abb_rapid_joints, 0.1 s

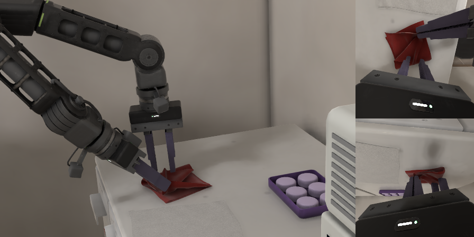R joints -63 61 -54 114 -35 -15 54, 625 -34 884, 69 8 -72, -25 96 -13, 2. L joints -34 67 -38 60 15 62 84, 648 47 885, 5 1 -100, -97 25 -5, 28. Torso joints 569. Camera 400 -1142 1413, 22 92 -33, 96 -26 -7
T_ROB_R: MoveAbsJ [-62.8,61.5,-53.6,114.0,-35.4,-15.5,53.7], vmax, fine, tool0;
T_ROB_R: g_MoveTo 2.0;
T_ROB_L: MoveAbsJ [-34.0,66.7,-37.8,60.2,15.1,62.2,83.5], vmax, fine, tool0;
T_ROB_L: g_MoveTo 28.3;
Set_torso [569.2];

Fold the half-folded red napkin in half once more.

T_ROB_R: g_MoveTo 3.9;
T_ROB_L: MoveAbsJ [-33.8,67.1,-37.6,60.7,15.1,61.2,83.2], vmax, fine, tool0;
